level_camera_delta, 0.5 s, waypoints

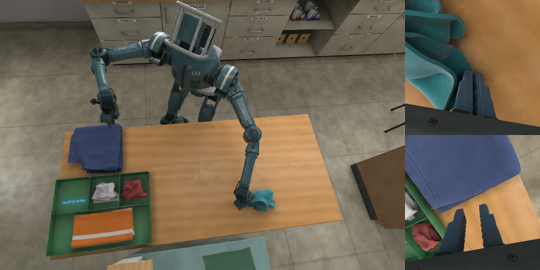R -397 1121 510, -11 97 -23, 17 25 95, 20. L 349 1306 122, 30 94 -16, -76 13 -64, 2. Base. Camera 1323, 7 92 38, 100 -8 0

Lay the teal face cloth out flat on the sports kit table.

R500500499 L464410538508504504498 B500500500
